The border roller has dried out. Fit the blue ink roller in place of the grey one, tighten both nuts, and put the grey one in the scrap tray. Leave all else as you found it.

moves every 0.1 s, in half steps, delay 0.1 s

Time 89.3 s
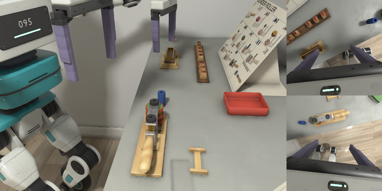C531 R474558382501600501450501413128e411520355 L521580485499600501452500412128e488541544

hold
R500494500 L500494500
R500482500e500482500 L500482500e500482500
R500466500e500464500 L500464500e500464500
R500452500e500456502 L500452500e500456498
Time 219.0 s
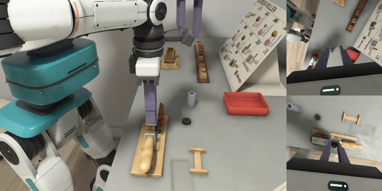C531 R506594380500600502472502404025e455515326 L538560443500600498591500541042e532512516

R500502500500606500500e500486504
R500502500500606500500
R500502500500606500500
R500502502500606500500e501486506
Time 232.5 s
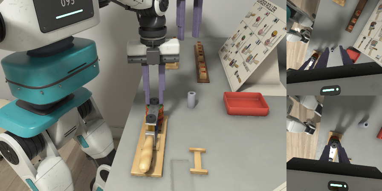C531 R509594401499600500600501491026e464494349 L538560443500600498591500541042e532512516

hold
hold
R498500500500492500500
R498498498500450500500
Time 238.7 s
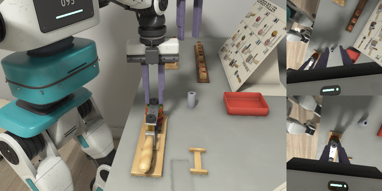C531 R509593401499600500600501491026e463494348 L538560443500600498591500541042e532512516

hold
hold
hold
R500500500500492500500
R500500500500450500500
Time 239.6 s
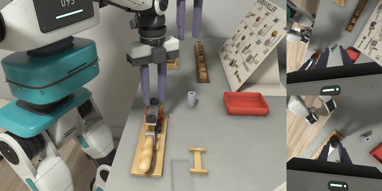C531 R508593401499600499582501558034e464501344 L538560443500600498591500541042e532512516

R500500500500384500500e503518492
R500500500500384500500
R500500500500382500500
R500500500500382500500
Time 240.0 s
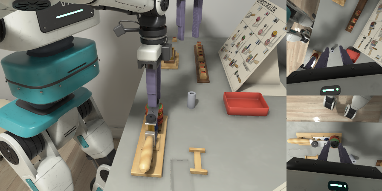C531 R508593400500600499506501600034e465506342 L538560443500600498591500541042e532512516

R500500500500382500500
R500500500500382500500
R500500500500382500500
R500502500500382500500e502512498
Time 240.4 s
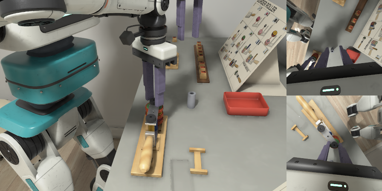C531 R508593400501600499426501567034e466510340 L538560443500600498591500541042e532512516

R500502502500382500500
R500500500500382500500
R500498500500382500500
R500498500500384500500
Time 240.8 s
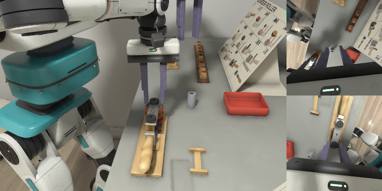C531 R509593400501600500401502484034e466514339 L538560443500600498591500541042e532512516

R498500498500384502500
R500500500500382500500
R500502500500382500500e502506502
R500500500500382500500
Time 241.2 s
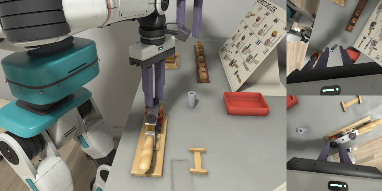C531 R509593400501600501451502413034e466516339 L538560443500600498591500541042e532512516

R500500500500382500500
R500500500500382500500
R500502500498390500488
R500500500500432500500
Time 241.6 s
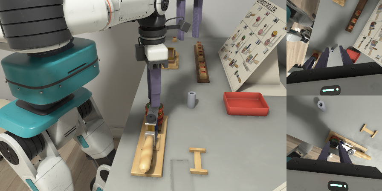C531 R509593400499600501537501407034e466519338 L538560443500600498591500541042e532512516

hold
R500500500500498500500
hold
hold
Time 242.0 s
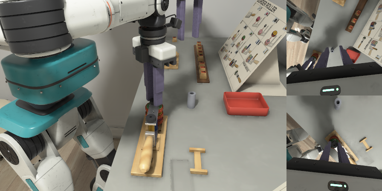C531 R509593401499600501554502416025e466519338 L538560443500600498591500541042e532512516

R500502500500508500500
R500502500500550500500
R500502500500594500500
R500502500500614500500e500486504
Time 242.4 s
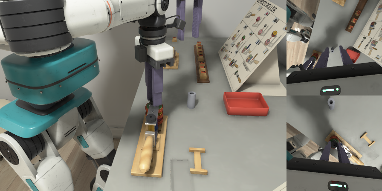C531 R509593400499600501531502405025e466519338 L538560443500600498591500541042e532512516

R500502500500618500500
R500502500498618500500
R500502500500618500500
R500502500500618500500e498484502
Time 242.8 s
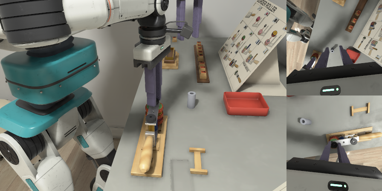C531 R509593400500600501445501416025e466516339 L538560443500600498591500541042e532512516

R500502500500618500500
R500502500500618500500
R500502500500618500500
R500502500500616500500
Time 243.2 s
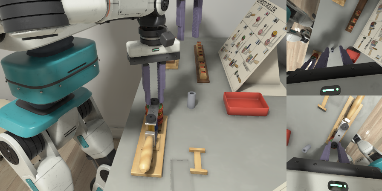C531 R509593400501600500400501502025e466513340 L538561443500600498591500541042e532512516

R500502500500616500500e497478504
R500502500500618500500
R500502500500618500500
R500502500500618500500
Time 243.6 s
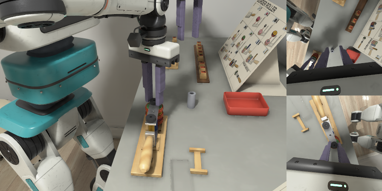C531 R508593400501600499430501572025e465509340 L537561443500600498591500541042e532512516

R500502500500618500500
R500502500500618500500
R500502500500618500500
R500502500500618500500e497472512
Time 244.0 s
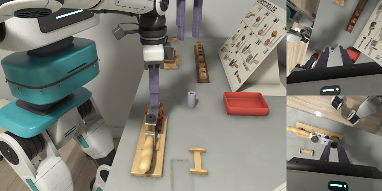C531 R508593400500600499513501599025e465506342 L538560443500600498591500541042e532512516

R500502500500618500500
R502502500500618500500
R502502500500618500500
R500502500500618500500
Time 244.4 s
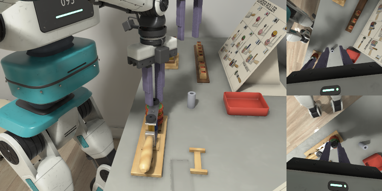C531 R508594401499600500591501542025e464499345 L537560443500600498591500541042e532512516

R500500500498608500514
R500500500498568500508
R500500500500524500500
hold
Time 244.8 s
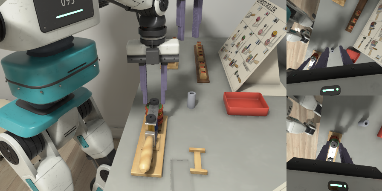C531 R509594401499600500600501491039e464495347 L538561443500600498591500541042e532512516

hold
hold
R500500500500492500500
R500500500500450500500
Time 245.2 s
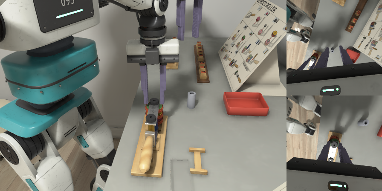C531 R509594401499600500600501493033e464496347 L538560443500600498591500541042e532512516

R502500500500406500500
R502500500500386500500
R500500500500382500500
R498500500500382500500
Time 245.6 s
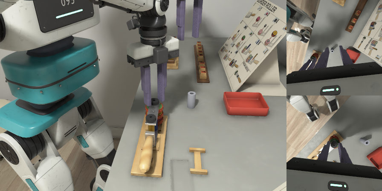C531 R508594401499600499582501558033e464500345 L538560443500600498591500541042e532512516

R500502500500382500500e501516492
R500502500500382500500
R500500500500382500500
R500500500500384500500
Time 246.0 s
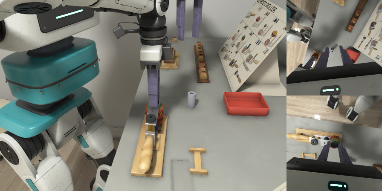C531 R508594400500600499495501600033e465506342 L538560443500600498591500541042e532512516

R500500498500384500500
R500500500500382500500
R500502502500382500500
R500500500500382500500
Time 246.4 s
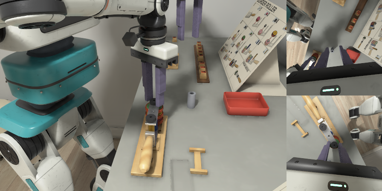C531 R508594400501600499419501559033e466511340 L538560443500600498591500541042e532512516

R500500500500382500500e499512494
R500500498500382500500
R500500500500382500500
R500500500500384502500
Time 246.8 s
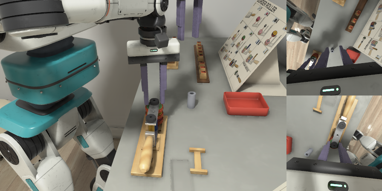C531 R509594400502600501404502473033e466514339 L538560443500600498591500541042e532512516

R500500500500384500500
R500500500500382500500
R500500498498382500500e502504502
R502500500500382500500
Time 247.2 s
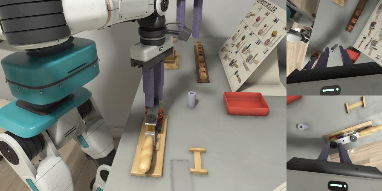C531 R509594400500600501461501408033e466517339 L538560443500600498591500541042e532512516

R500500502500382500500
R500500500500382500500
R500500500500390500500
R500500500500432500500
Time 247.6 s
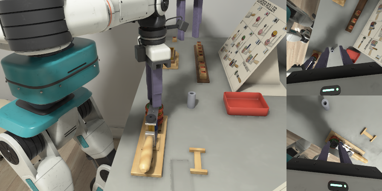C531 R509594400499600501537501407033e466519338 L538561443500600498591500541042e532512516

hold
hold
hold
R500500500500500500488
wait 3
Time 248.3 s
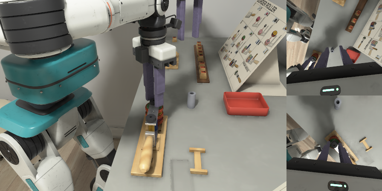C531 R509594400499600501554501416033e466520338 L538560443500600498591500541042e532512516

hold
hold
R500500500500526500500
R500502500500574500500
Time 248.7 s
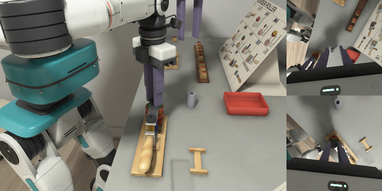C531 R509594400499600501554501416026e466520338 L538560443500600498591500541042e532512516

R500502500500606500500e500486504
R502500500500616500500
R502500500500618500500
R500500500500618500500
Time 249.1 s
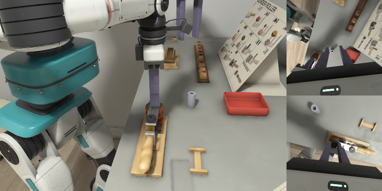C531 R509594400500600501476501403026e466517339 L538560443500600498591500541042e532512516

R500500500500618500500
R500500500500618500500e498486502
R500500500500618500500
R500500500500618500500
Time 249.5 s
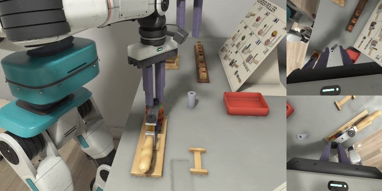C531 R509594400501600501414501448026e466515339 L538561443500600498591500541042e532512516

R500500500500618500500e499482504
R500500500500618500500
R500500500500618500500
R500500500500618500500
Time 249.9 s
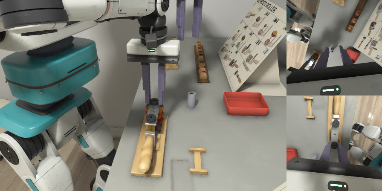C531 R509594400501600500406501535026e466512340 L538560443500600498591500541042e532512516

R500500500500618500500
R500500500500618500500e497476506
R500500500500618500500
R500500500500618500500
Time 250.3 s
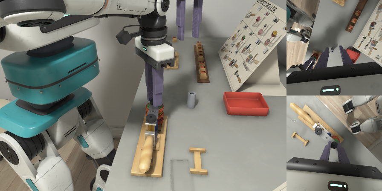C531 R508594400500600499479501598026e465507341 L538560443500600498591500541042e532512516

R500500500500618500500
R500500500500616500500
R500500500500618500500
R502500500500618500500e496470517
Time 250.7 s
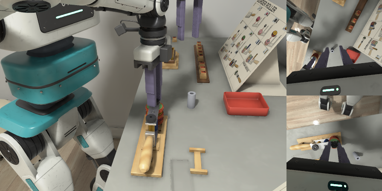C531 R508594400500600499554501584026e465503343 L538561443500600498591500541042e532512516

R500500500500618500500
R500500500498618500500
R500500500500590500514
R500500500500544500508
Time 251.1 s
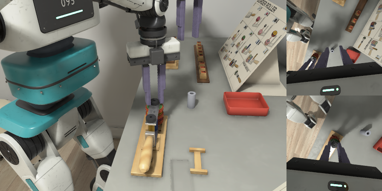C531 R509594401499600500599501510026e464497346 L538560443500600498591500541042e532512516

hold
hold
hold
hold
R500500500500472500500
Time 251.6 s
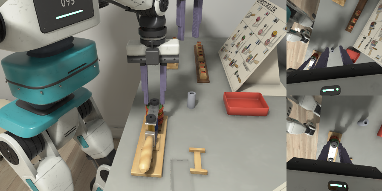C531 R509594401499600500600501491034e464496347 L538560443500600498591500541042e532512516

R500500500500426500500
R500502498500394500500
R500502498500384500500
R500500500500382500500
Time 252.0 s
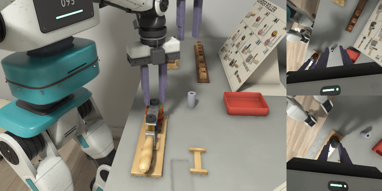C531 R508594400499600499588501548034e464501344 L538560443500600498591500541042e532512516

R500500500500382500500
R500500500500382500500
R500500500500384500500e503516494
R500500502500384500500
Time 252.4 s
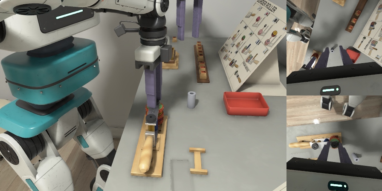C531 R508594400500600499517501598034e465506342 L538560443500600498591500541042e532512516

R500500502500382500500
R500500500500382500500
R500500500500382500500
R498500500500382500500
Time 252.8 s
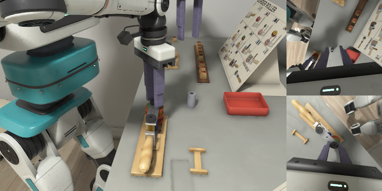C531 R508594400501600499434501575034e466511340 L538561443500600498591500541042e532512516

R498500500500384500500
R500500500500384500500e500510496
R502502500500382500500
R502500500500382500500
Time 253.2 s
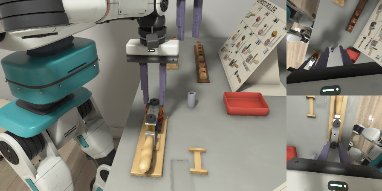C531 R509594400501600500400502496034e466514339 L538561443500600498591500541042e532512516

R500500500500384500500
R500500500500384500500
R500500500500382500500
R500500500498382500500e502506502
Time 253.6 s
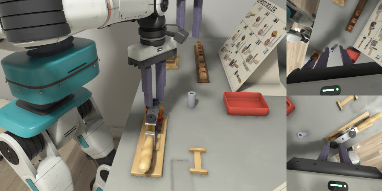C531 R509594400501600501440502420034e466517338 L538560443500600498591500541042e532512516

R500502500498382500500
R500500500500410500485
R500500498500458500500
hold
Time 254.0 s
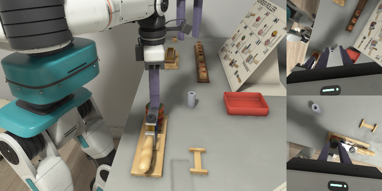C531 R509594400500600501506501400034e466519338 L538560443500600498591500541042e532512516

hold
hold
hold
R500500500500524500500
R500500500500566500504
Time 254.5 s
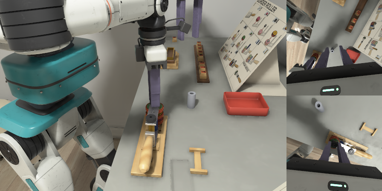C531 R509594400500600501508501400026e466518338 L538560443500600498591500541042e532512516

R500500500500596502500
R500500500500606502500e500488504
R500500502500608500500
R500500500500606500500
